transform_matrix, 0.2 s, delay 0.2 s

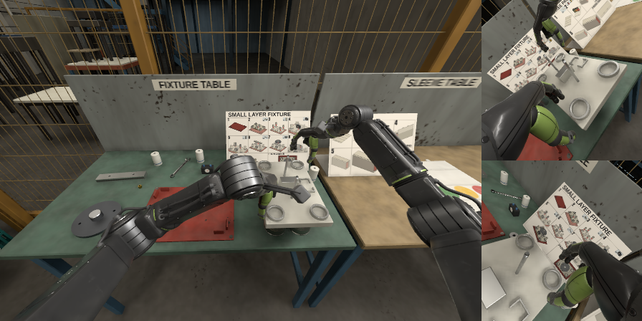R 659 -234 207, 3 11 -99, 88 46 8, 70, tips 15 6 125, 24 90 125, 6 90 125, -10 40 66, -21 39 59. L 435 -76 187, 2 -9 -100, -92 40 -6, 67, tips 15 -8 125, 24 -89 125, 6 -89 125, -9 -40 65, -21 -39 59. Base. Camera 112 -2 582, 80 0 -60, 0 -100 0
right matrix: -0.465 0.884 0.033 0.659 0.881 0.460 0.110 -0.234 0.082 0.080 -0.993 0.207; gripper: 0.070; thumb: 0.015 0.006 0.125; index: 0.024 0.090 0.125; middle: 0.006 0.090 0.125; ring: -0.010 0.040 0.066; little: -0.021 0.039 0.059
left matrix: -0.402 -0.915 0.025 0.435 -0.913 0.399 -0.090 -0.076 0.072 -0.059 -0.996 0.187; gripper: 0.067; thumb: 0.015 -0.008 0.125; index: 0.024 -0.089 0.125; middle: 0.006 -0.089 0.125; ring: -0.009 -0.040 0.065; little: -0.021 -0.039 0.059
base: 0.000 0.000 0.000

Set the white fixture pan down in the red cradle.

right matrix: -0.523 0.852 -0.003 0.672 0.852 0.523 0.001 -0.236 0.003 -0.002 -1.000 0.184; thumb: 0.015 0.004 0.125; index: 0.024 0.088 0.125; middle: 0.007 0.090 0.125; ring: -0.010 0.040 0.065
left matrix: -0.467 -0.884 0.003 0.434 -0.884 0.467 0.004 -0.107 -0.005 0.000 -1.000 0.180; gripper: 0.070; thumb: 0.015 -0.004 0.125; ring: -0.010 -0.040 0.066
